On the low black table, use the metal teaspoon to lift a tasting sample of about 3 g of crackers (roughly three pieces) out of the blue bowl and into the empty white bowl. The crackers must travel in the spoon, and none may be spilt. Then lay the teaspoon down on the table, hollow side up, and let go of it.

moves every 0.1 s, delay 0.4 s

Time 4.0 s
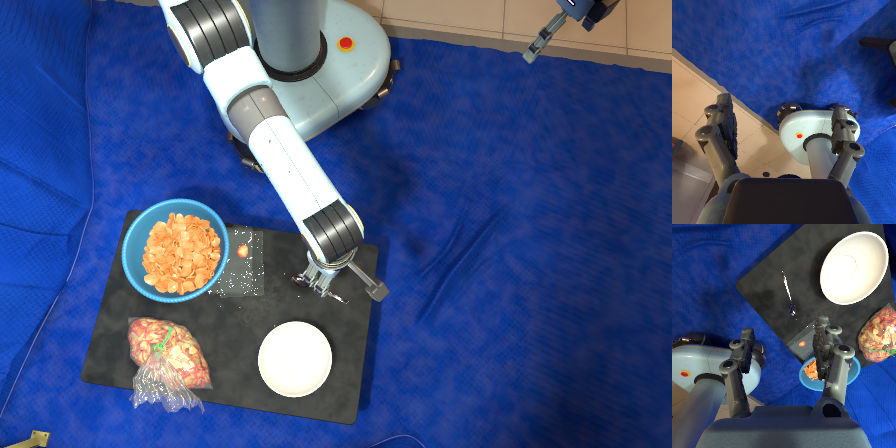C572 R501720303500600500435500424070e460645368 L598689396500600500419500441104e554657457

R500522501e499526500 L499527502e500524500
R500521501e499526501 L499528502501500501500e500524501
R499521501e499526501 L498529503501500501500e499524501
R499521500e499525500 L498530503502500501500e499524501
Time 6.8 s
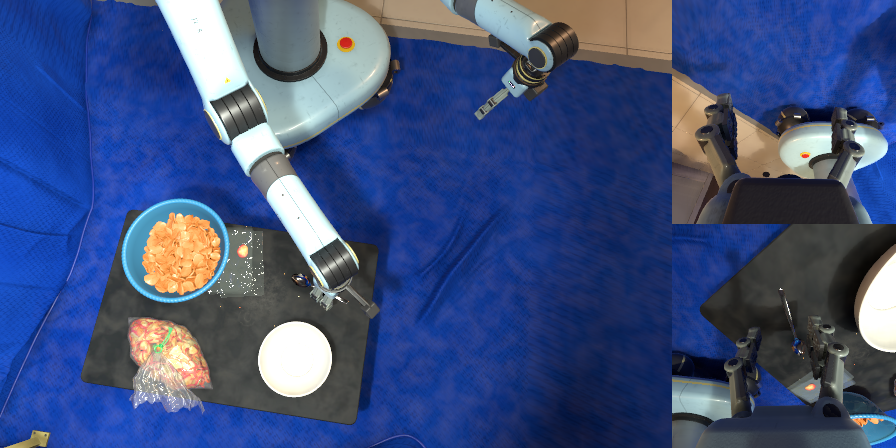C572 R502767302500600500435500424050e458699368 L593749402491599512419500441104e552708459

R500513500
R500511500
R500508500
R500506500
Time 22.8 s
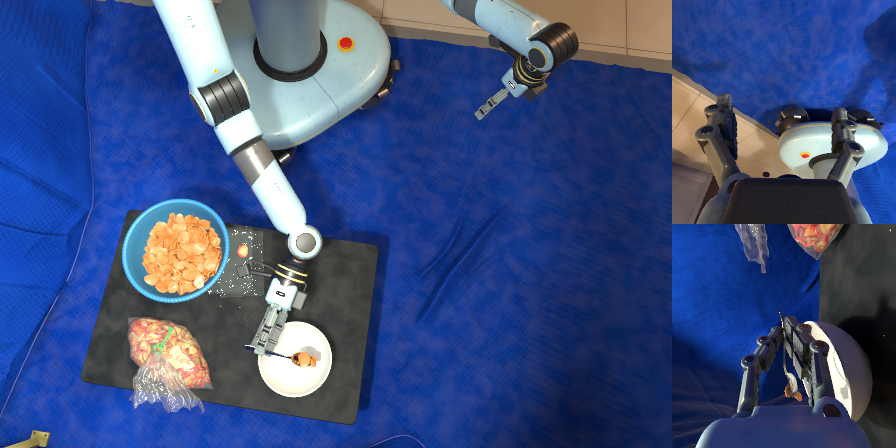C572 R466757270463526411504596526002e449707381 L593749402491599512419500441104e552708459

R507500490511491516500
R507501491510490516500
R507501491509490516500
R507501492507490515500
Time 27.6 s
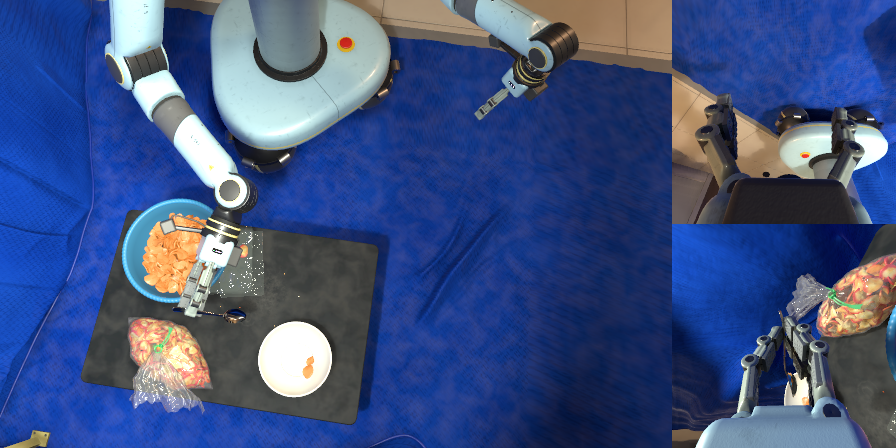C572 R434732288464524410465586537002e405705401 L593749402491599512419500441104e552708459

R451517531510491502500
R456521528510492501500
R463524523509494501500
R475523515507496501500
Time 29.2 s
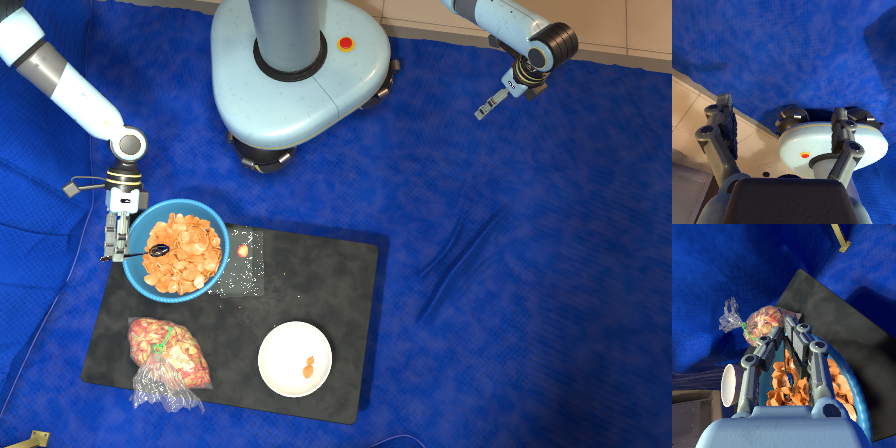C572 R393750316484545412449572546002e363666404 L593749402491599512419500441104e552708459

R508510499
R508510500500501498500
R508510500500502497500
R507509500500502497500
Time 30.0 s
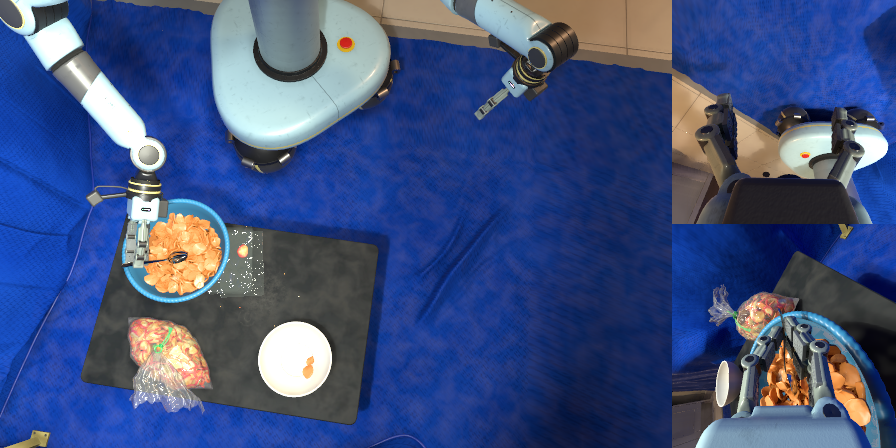C572 R400759315484545412451574547002e372681411 L593749402491599512419500441104e552708459

R506506499500503496500
R506506499500503495500
R506506499499503494500
R505505500499504494500
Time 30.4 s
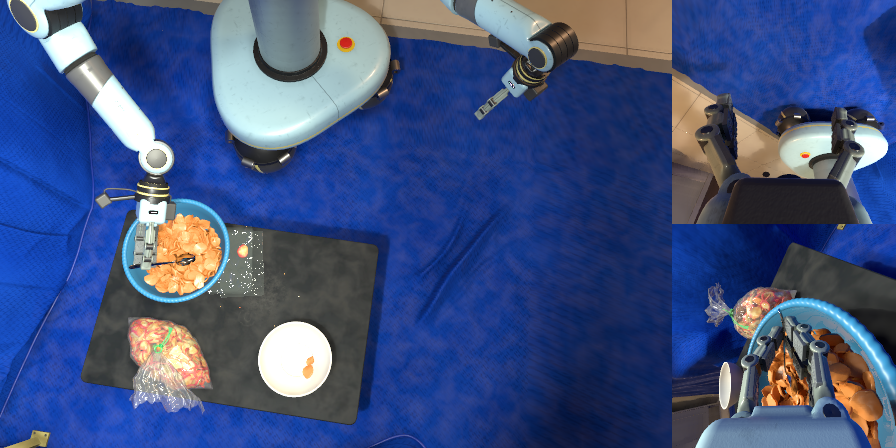C572 R403762315483546413457576548002e376685413 L593749402491599512419500441104e552708459

R504504501500505493500
R504504501500506491500
R504503501499506491500
R502503502499507491500
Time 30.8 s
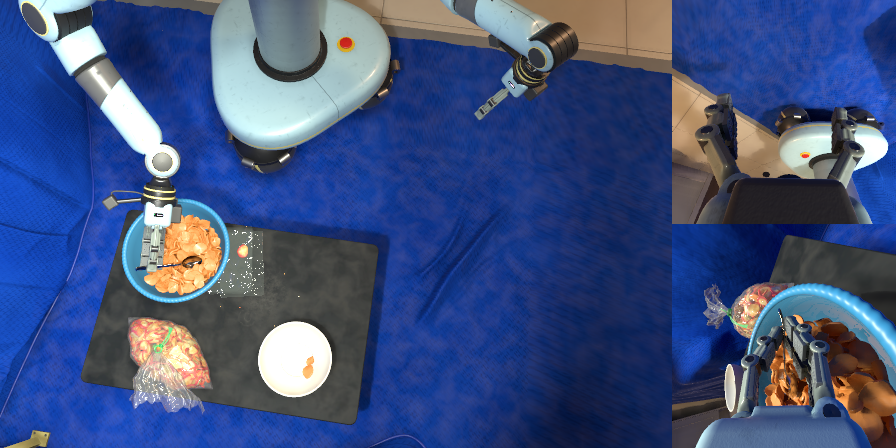C572 R405764314483547413465580550002e379688414 L593749402491599512419500441104e552708459

R501502503500507490500
R500501503500506490500
R500500503499506491500
R500499504499506491500
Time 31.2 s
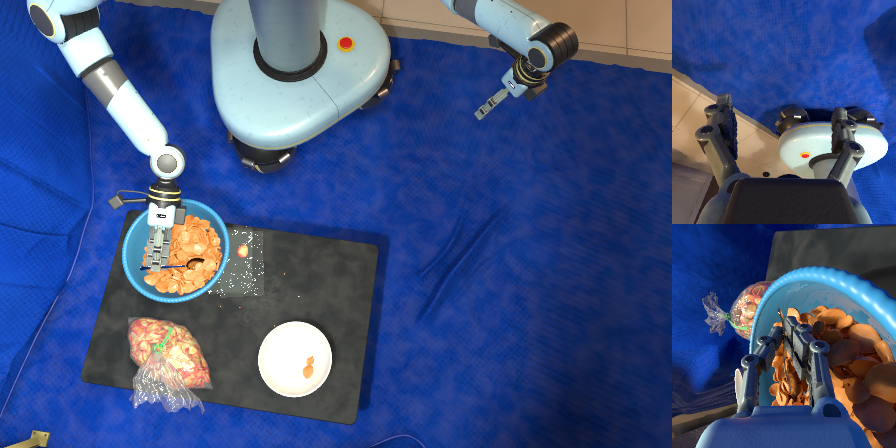C572 R407766314482548414479583551002e381690414 L593749402491599512419500441104e552708459

R500498504499506491500
R500496504499506492500
R499496504498505493500
R498495504497505493500
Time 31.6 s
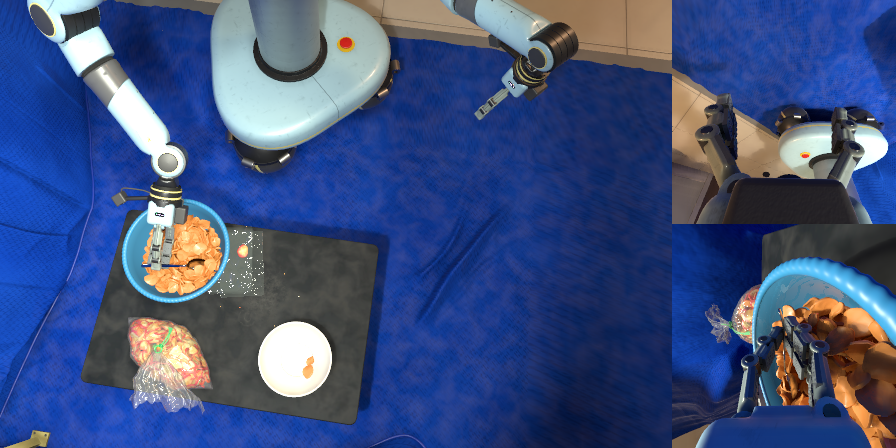C572 R407766315481550416496585552002e381690415 L593749402491599512419500441104e552708459

R498494503496504493500
R498492501495504494500
R498492500493503495500
R498490500492502496500
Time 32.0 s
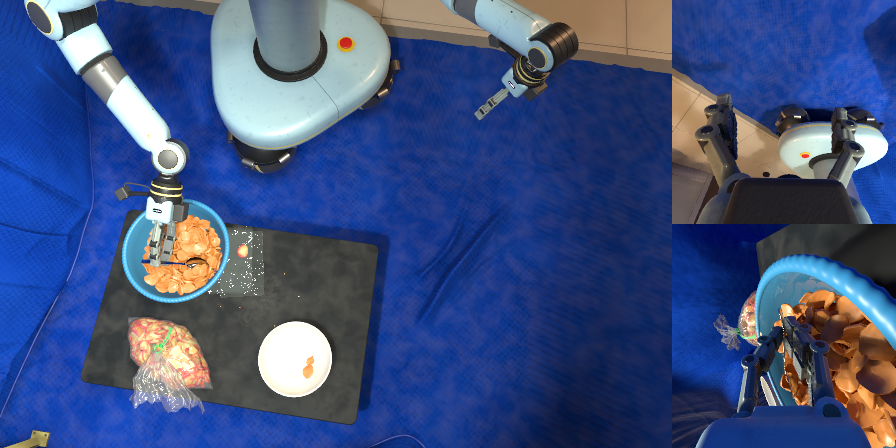C572 R407765317479551417511586550002e380689415 L593749402491599512419500441104e552708459

R497489501491502497500
R495488501489502498500
R494487500486501499500
R494486500484500500500
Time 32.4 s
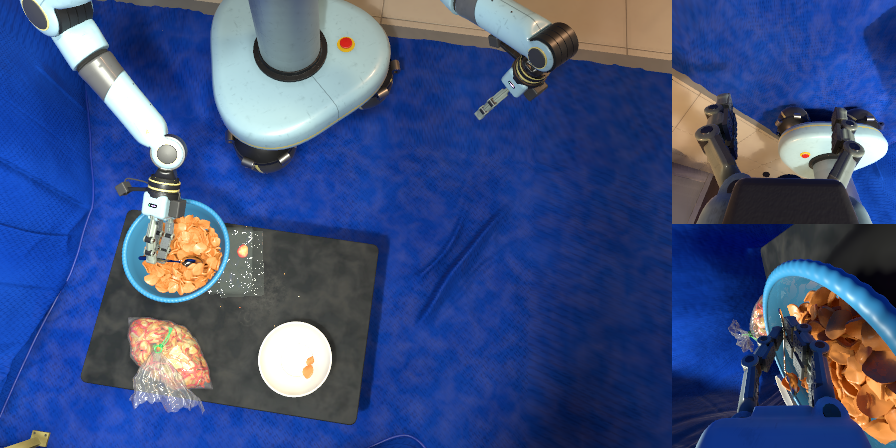C572 R406762318479547414521588543002e378687416 L593749402491599512419500441104e552708459

R495486500484500500500
R497491500490500500500
hold
hold
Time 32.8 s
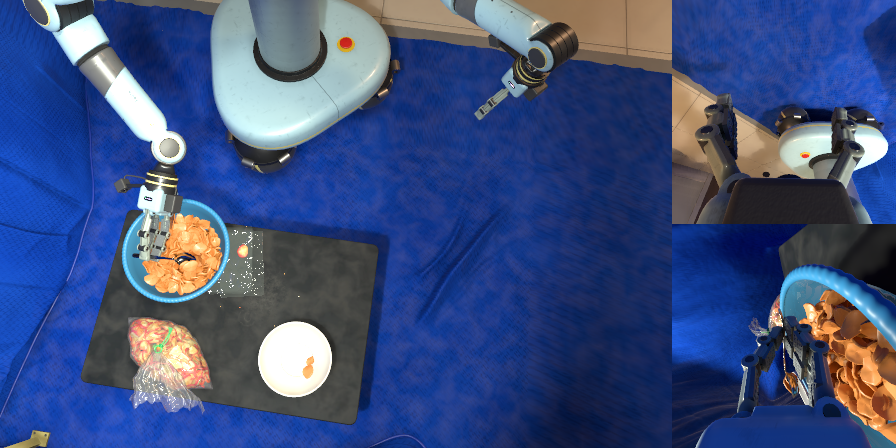C572 R404756318479533408525593528002e379687419 L593749402491599512419500441104e552708459

R500500500
hold
hold
hold
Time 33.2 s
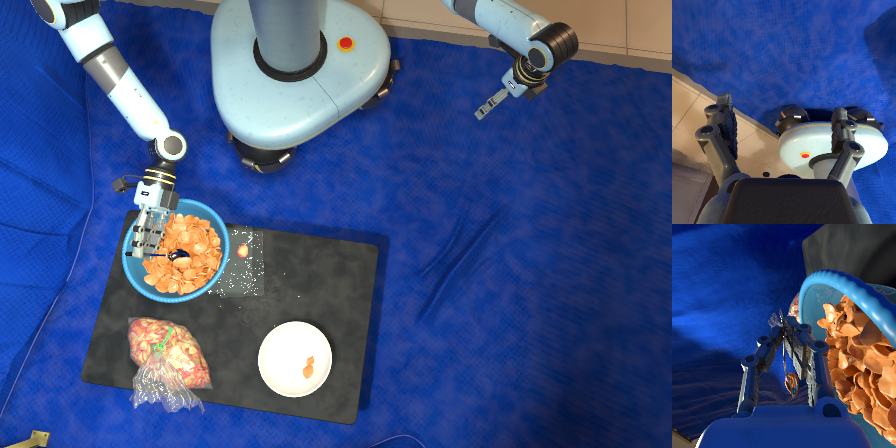C572 R403752318479519404525596514002e380689421 L593749402491599512419500441104e552708459

hold
hold
hold
hold
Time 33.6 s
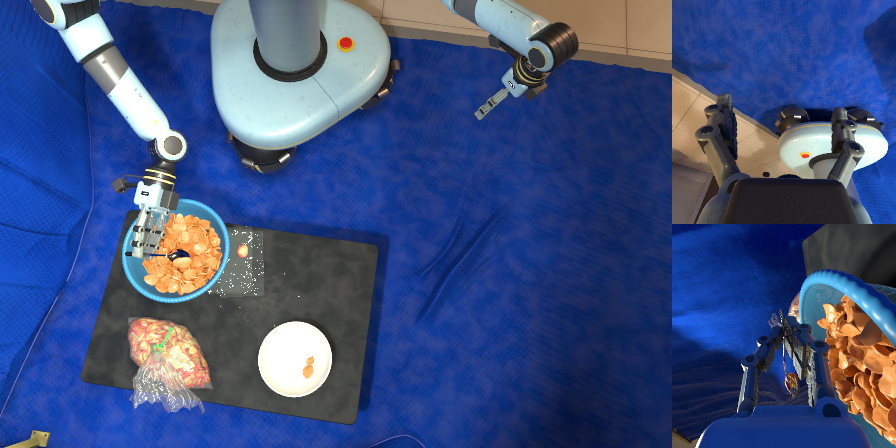C572 R403752318478520404525596514002e380689421 L593749402491599512419500441104e552708459

hold
hold
hold
hold
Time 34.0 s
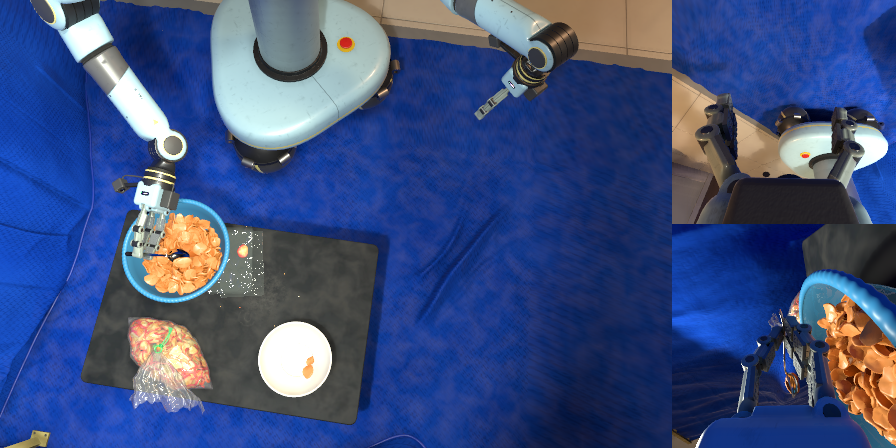C572 R403752318479520404525596514002e380689421 L593749402491599512419500441104e552708459

hold
hold
R502500498
R505500496499501500500
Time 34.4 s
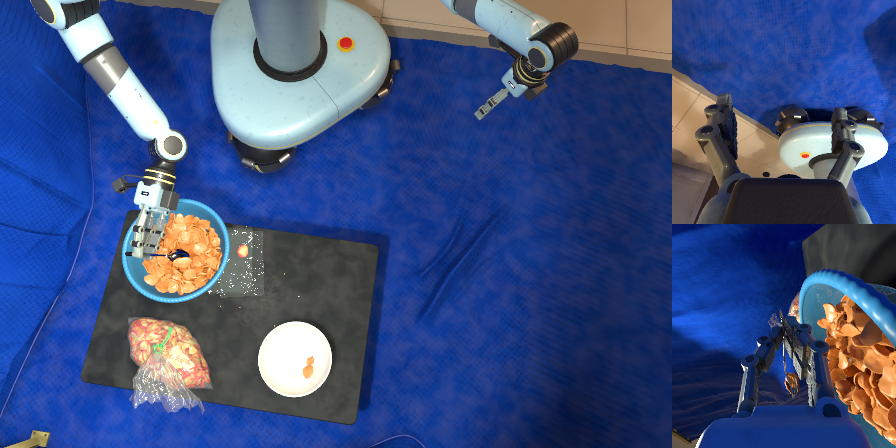C572 R403752318479520404525596514002e380689421 L593749402491599512419500441104e552708459

R510499493
R515499490500501500500
R521498485501502500500
R526498482
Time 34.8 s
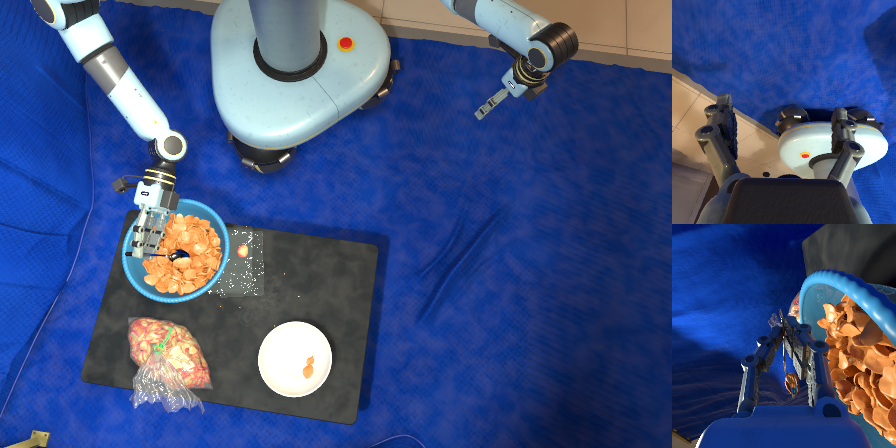C572 R403752318479520404525596514002e380689421 L593749402491599512419500441104e552708459

R530497479500502500500
R532498477500503500500
R533498476500503500500
R533499476500502500500
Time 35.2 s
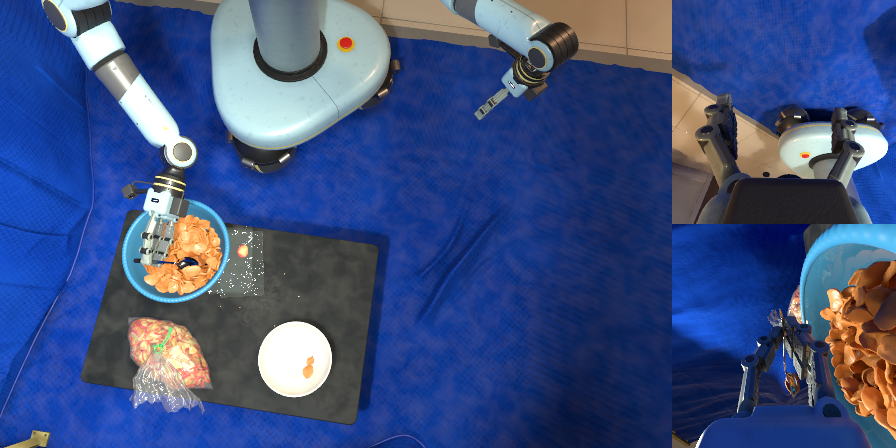C572 R409752313476519405525596513002e385693419 L593749402491599512419500441104e552708459

R533501477500502500500
R533502477501503500500
R533502477501503500500
R533503476500502500500
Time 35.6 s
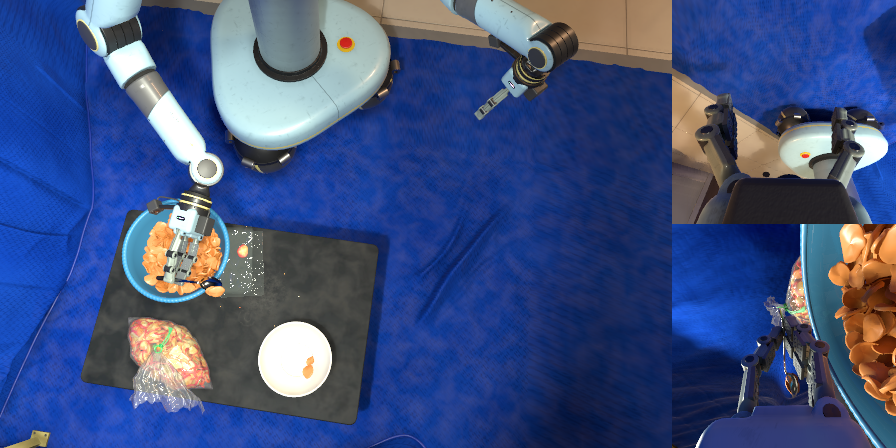C572 R422751303472519406525596512002e398702414 L593749402491599512419500441104e552708459

R533504476500502500500
R533505477501503500500
R532506477501503500500
R532507477500502500500
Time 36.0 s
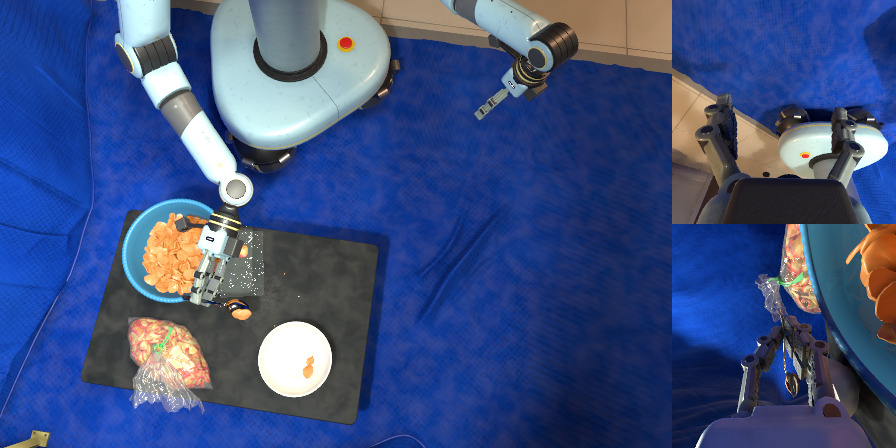C572 R436751293468519407525596511002e414709407 L593749402491599512419500441104e552708459

R530507479500502500500
R527507481501502500500
R522506484501502499500
R518505488
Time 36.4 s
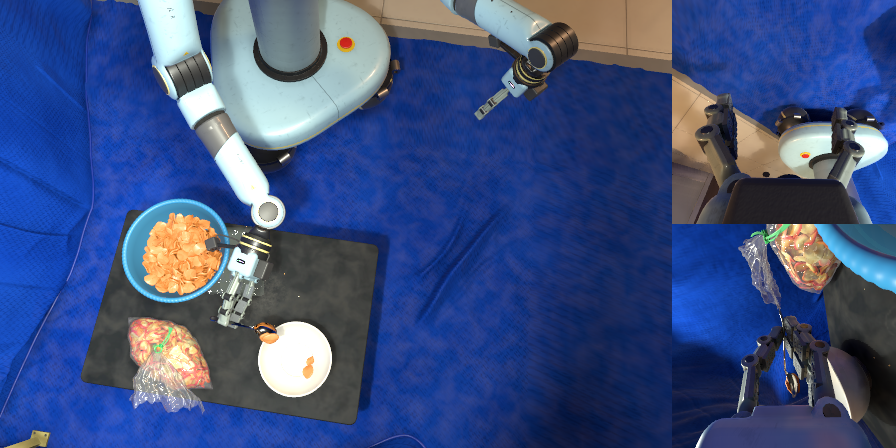C572 R450753283464519409525596510002e431711396 L593749402491599512419500441104e552708459

R512503492
R507502496
R503501498500501500500
hold
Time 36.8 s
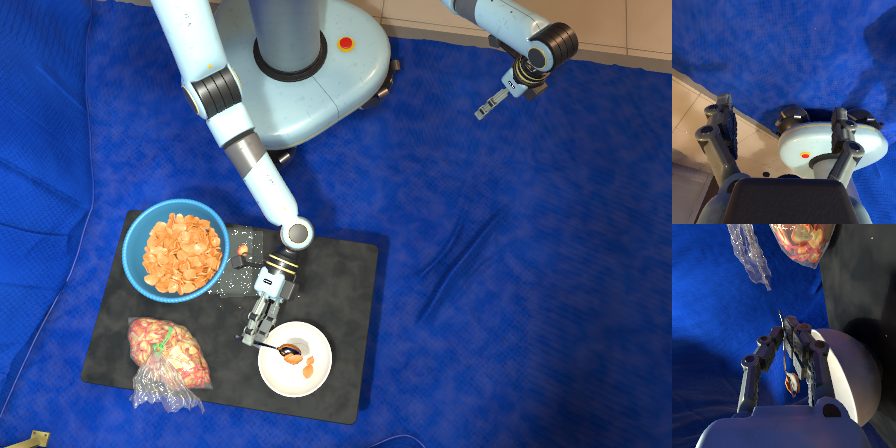C572 R461756274461519410525596509002e446709385 L593749402491599512419500441104e552708459

R500500500500500500500
hold
R500500500
R500499500501500501500
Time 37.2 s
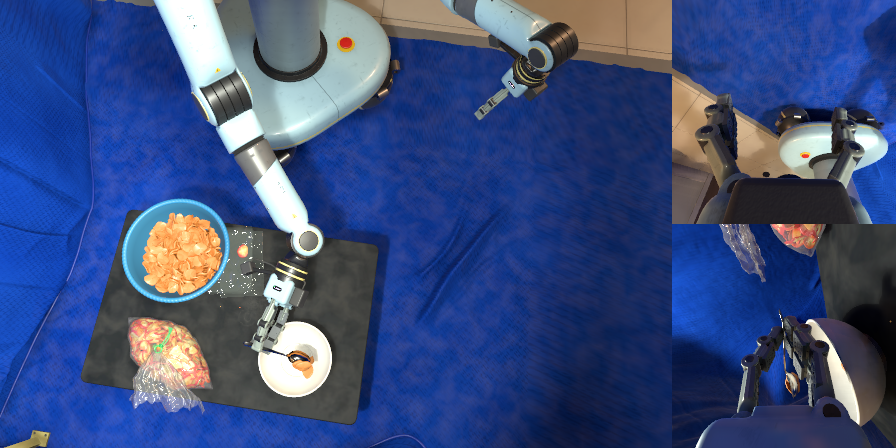C572 R465757272461519410526596509002e450707381 L593749402491599512419500441104e552708459

R498499501506498507500
R496500501511496513500
R496500500513494516500
R498499498513494517500
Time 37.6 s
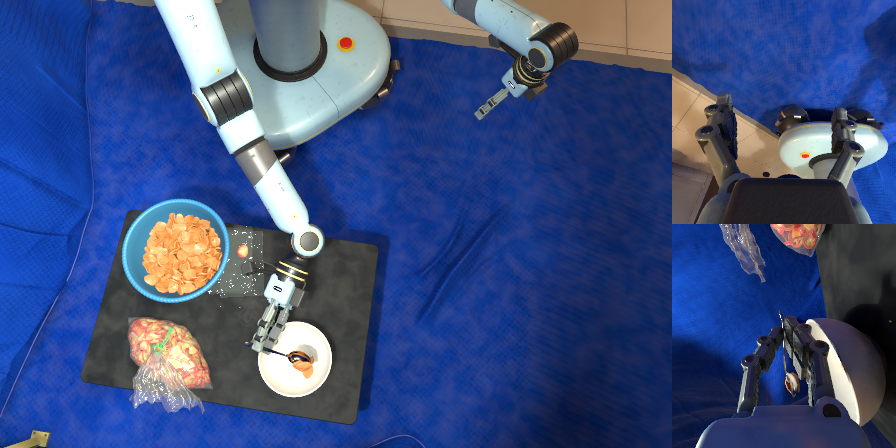C572 R465757272461519410526596510002e450707381 L593749402491599512419500441104e552708459

R499498496513493517500
R500499494513493517500
R501499491513492517500
R503498487513490517500
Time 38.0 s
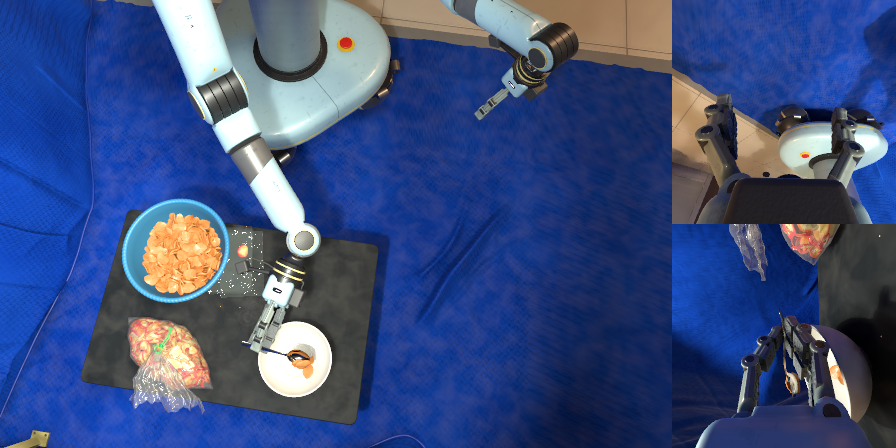C572 R464757272462525411510597524002e447708383 L593749402491599512419500441104e552708459

R503498484513489517500
R503500483513489517500
R503501483512489517500
R504502483511489516500
